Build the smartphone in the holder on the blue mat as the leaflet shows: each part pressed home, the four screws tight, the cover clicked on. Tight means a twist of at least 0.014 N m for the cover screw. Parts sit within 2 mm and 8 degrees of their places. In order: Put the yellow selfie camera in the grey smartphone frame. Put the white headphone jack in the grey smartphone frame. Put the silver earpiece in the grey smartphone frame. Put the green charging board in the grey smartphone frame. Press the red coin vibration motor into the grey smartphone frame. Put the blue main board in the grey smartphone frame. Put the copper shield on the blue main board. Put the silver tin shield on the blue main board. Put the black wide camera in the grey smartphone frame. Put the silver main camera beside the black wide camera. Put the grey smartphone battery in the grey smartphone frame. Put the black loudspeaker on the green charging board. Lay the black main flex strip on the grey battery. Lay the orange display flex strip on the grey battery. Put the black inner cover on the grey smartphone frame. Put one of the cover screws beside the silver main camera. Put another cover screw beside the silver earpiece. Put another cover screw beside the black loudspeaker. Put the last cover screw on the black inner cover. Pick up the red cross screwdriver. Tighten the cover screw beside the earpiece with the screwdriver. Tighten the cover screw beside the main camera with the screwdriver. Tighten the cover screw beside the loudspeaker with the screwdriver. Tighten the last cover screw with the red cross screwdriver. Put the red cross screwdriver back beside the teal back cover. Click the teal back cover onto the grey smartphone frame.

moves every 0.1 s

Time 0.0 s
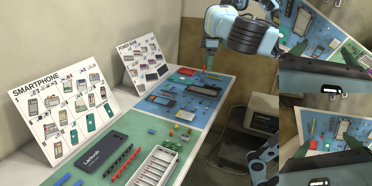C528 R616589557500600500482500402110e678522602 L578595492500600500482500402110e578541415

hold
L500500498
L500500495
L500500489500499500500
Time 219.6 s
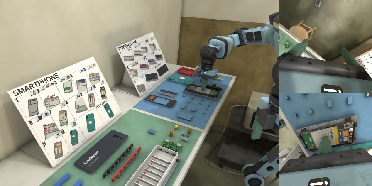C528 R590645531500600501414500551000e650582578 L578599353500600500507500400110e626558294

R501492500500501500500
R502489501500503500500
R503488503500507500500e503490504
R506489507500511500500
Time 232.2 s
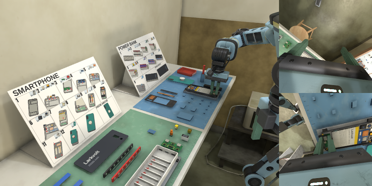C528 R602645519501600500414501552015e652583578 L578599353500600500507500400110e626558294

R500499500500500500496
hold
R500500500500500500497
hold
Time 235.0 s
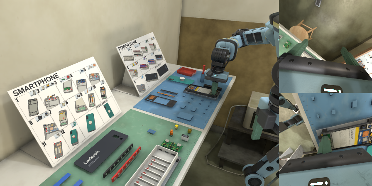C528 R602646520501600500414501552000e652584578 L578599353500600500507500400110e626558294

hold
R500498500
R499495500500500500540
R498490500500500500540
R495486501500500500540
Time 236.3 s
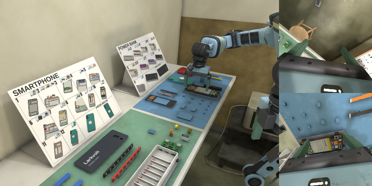C528 R576640526501600500414501551110e637585573 L578599353500600500507500400110e626558294

R462500508
R464500508
R465500508501500501500
R465500509
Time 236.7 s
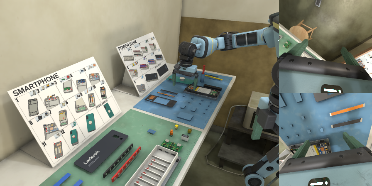C528 R560640530501600500414501551110e627587568 L578599353500600500507500400110e626558294

R464500510
R466501510
R471506508500500501500
R477511506
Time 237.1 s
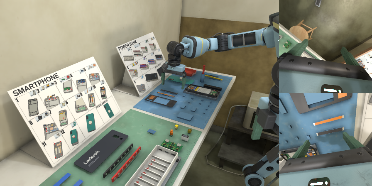C528 R546641534501600500414501551110e617586561 L578599353500600500507500400110e626558294

R487515503
R496515501
R500513500
R501508500
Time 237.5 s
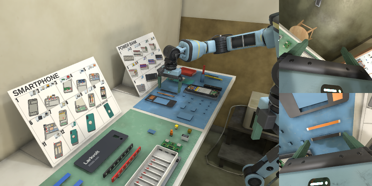C528 R542647534500600500414500551110e615589559 L578599353500600500507500400110e626558294

R501504500
R500501500
hold
hold
R499501500
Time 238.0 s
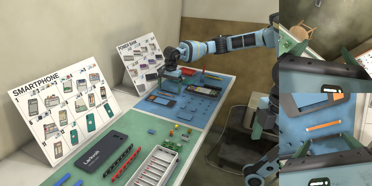C528 R542648534500600500414500551110e616589558 L578599353500600500507500400110e626558294

hold
R499502499
R499504499500501500500
hold
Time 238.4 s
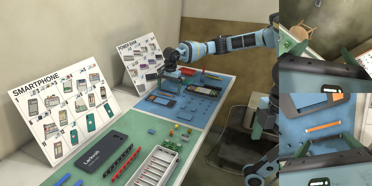C528 R542649534500600500414500552110e615589558 L578599353500600500507500400110e626558294

R500502500
hold
R500501500
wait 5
R500501499
hold
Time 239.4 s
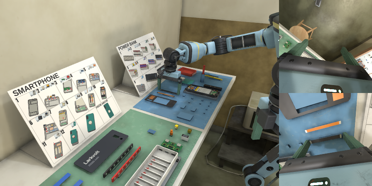C528 R542650534500600500414500552110e615590558 L578599353500600500507500400110e626558294

hold
hold
R500500501500500500497
hold
R500500500
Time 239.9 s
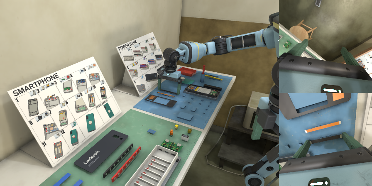C528 R542650534500600500414500552107e615590558 L578599353500600500507500400110e626558294

R500500500500500500497
hold
R500500500500500500497
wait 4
R500497500
R500494500
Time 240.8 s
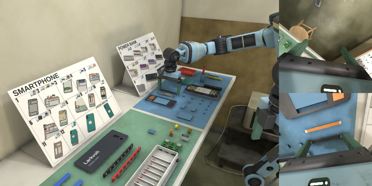C528 R542650534500600500414500552104e615590558 L578599353500600500507500400110e626558294

R500489500
R502484500
R509481499
R518483498
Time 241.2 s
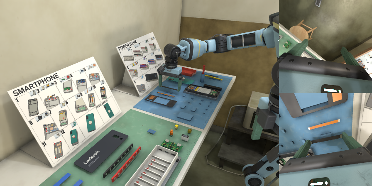C528 R543643534500600500414500552104e616587560 L578599353500600500507500400110e626558294

R528489497
R536496497
R539500497
R539501497
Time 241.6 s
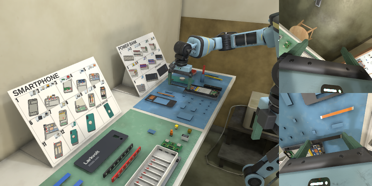C528 R558640533500600501414499552104e627586568 L578599353500600500507500400110e626558294

R538500497
R537500497
R538501497
R537501497
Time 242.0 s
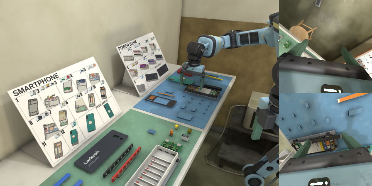C528 R574641531500600501414499552104e639585574 L578599353500600500507500400110e626558294

R535500496
R531501496
R522506498
R514510499
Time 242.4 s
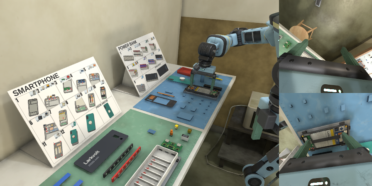C528 R587642530500600500414499552104e648582578 L578599353500600500507500400110e626558294

R507510500
R502508500500500499500
hold
R500502499
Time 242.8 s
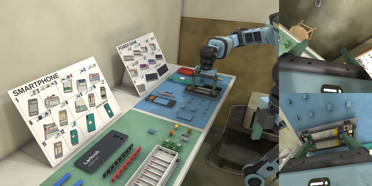C528 R589645530501600500414500552104e649583578 L578599353500600500507500400110e626558294

hold
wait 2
R501500500
hold
R501500501
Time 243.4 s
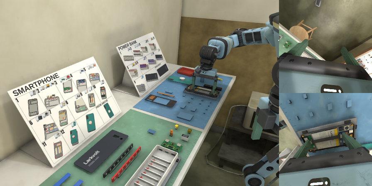C528 R590645530501600500414500552104e649583578 L578599353500600500507500400110e626558294

hold
R501500500
hold
hold
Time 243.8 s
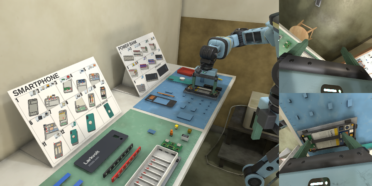C528 R590645530501600500414500552104e649583578 L578599353500600500507500400110e626558294

R500501500
hold
R499501499
hold
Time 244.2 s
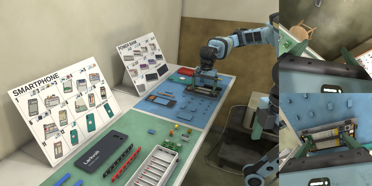C528 R590646529501600500414500552104e649583578 L578599353500600500507500400110e626558294

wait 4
R500499500
hold
hold
R500500501
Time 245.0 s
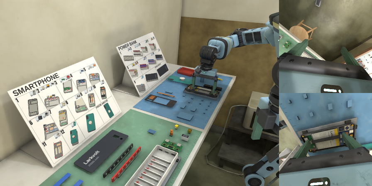C528 R590645529501600500414500552104e649583578 L578599353500600500507500400110e626558294

hold
hold
R500500500500500500506
hold
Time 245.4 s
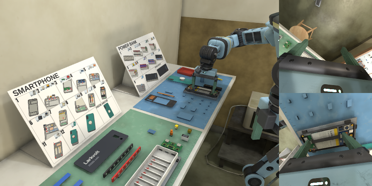C528 R590645530501600500414500552110e649583578 L578599353500600500507500400110e626558294

hold
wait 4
R500499500
hold
hold
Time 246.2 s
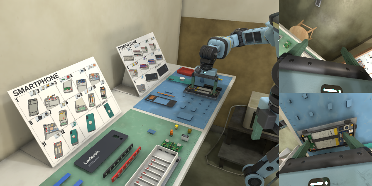C528 R590645530501600500414500552110e649583578 L578599353500600500507500400110e626558294

R500500500500500500497
hold
R500500500500500500497
hold
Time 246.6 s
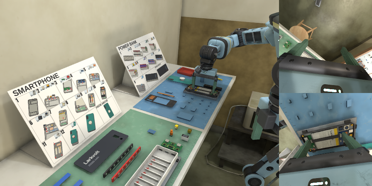C528 R590645530501600500414500552104e649583578 L578599353500600500507500400110e626558294

R500500500500500500497
hold
R500500500500500500497
hold
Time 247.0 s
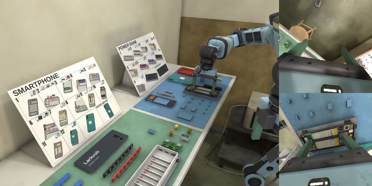C528 R590645530501600500414500552098e649583578 L578599353500600500507500400110e626558294

R500500500500500500497
hold
R500500500500500500497
hold
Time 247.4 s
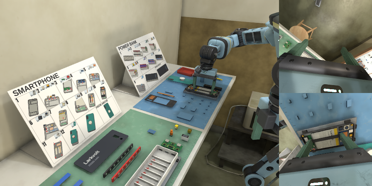C528 R590645530501600500414500552092e649583578 L578599353500600500507500400110e626558294

R500500500500500500497
hold
R500500500500500500497
hold
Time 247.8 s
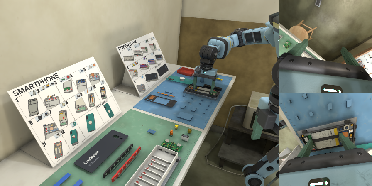C528 R590645530501600500414500552086e649583578 L578599353500600500507500400110e626558294

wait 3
R500501500
R500502500
R500502500
R500502499
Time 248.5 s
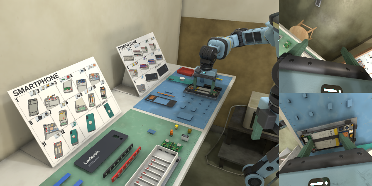C528 R590646530501600500414500552086e649583578 L578599353500600500507500400110e626558294

R500502499
R500503500
R500504500
R500505500
hold
hold
R500504499
R500503499
R500502499
R500501500
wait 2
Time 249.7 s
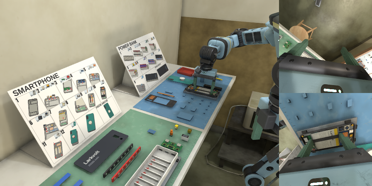C528 R590646530501600501414500552086e649583578 L578599353500600500507500400110e626558294

R500498499e499496501
R499495499500500500524
R497490500
R494487500
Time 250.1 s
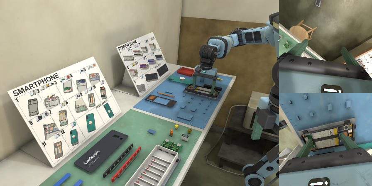C528 R589643530501600501414500552100e649582578 L578599353500600500507500400110e626558294

R485490499
R475495498
R467499497500499500500
R463500496
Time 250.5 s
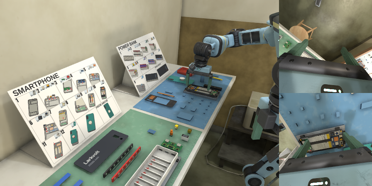C528 R579641529501600500414500551110e641584575 L578599353500600500507500400110e626558294

R462500496
R463500497
R462501497500499501500
R462501497
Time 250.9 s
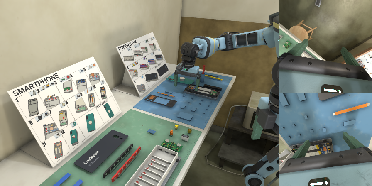C528 R562641527501600500414500550110e628587568 L578599353500600500507500400110e626558294

R463500498
R462499498
R463500497500499500500
R465502497
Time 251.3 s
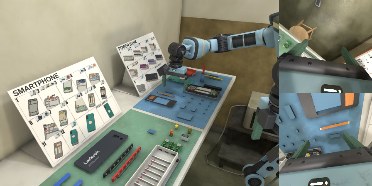C528 R546641526501600500413501550110e615588559 L578599353500600500507500400110e626558294

R472507498
R480513499
R489517500
R496517500
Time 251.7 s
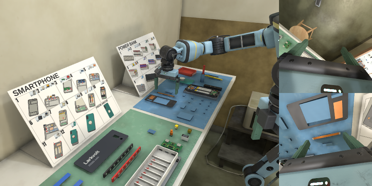C528 R537645526501600500413501549110e609588552 L578599353500600500507500400110e626558294

R499513500
R499508499
hold
hold
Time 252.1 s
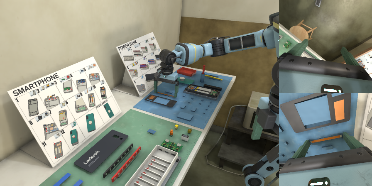C528 R536649525501600500413501549110e609590551 L578599353500600500507500400110e626558294

hold
R500501500
hold
R500501500
R501501501
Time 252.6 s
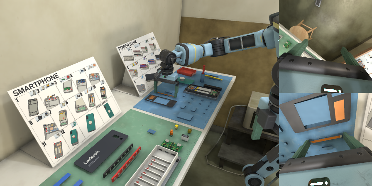C528 R536650526500600500413500549110e609590551 L578599353500600500507500400110e626558294

hold
hold
hold
R500500500500500500497
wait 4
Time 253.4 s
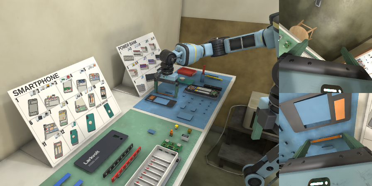C528 R537650526500600500413500549107e609590551 L578599353500600500507500400110e626558294

R500500500500500500497
R500500500500500500497
hold
R499500500500500500497
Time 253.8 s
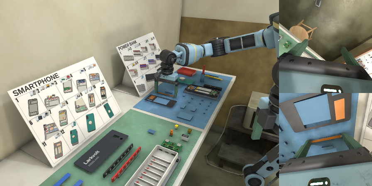C528 R537650526500600500413500549105e609590551 L578599353500600500507500400110e626558294

hold
hold
hold
R500497500
R500494500
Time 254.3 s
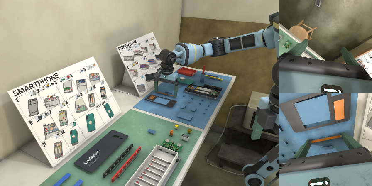C528 R536649526500600500413500549104e609590551 L578599353500600500507500400110e626558294

R500488500
R502484500
R509481501
R518482503
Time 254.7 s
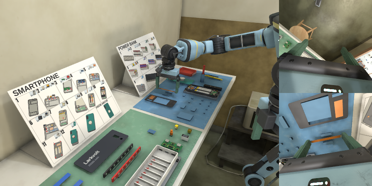C528 R539642526500600500413500549104e610588554 L578599353500600500507500400110e626558294

R528489505
R536496506
R539500507500501500500
R540501508
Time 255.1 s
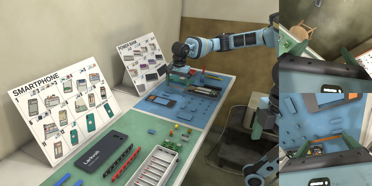C528 R554640529500600500413499550104e621587563 L578599353500600500507500400110e626558294

R540501508
R540501508
R541501507
R540500506
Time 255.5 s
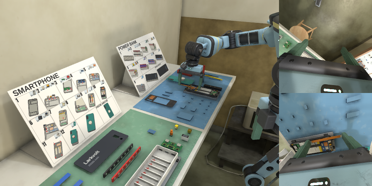C528 R572640532500600500413499550104e636585572 L578599353500600500507500400110e626558294

R539500505500501499500
R538500505
R536501506
R531503506
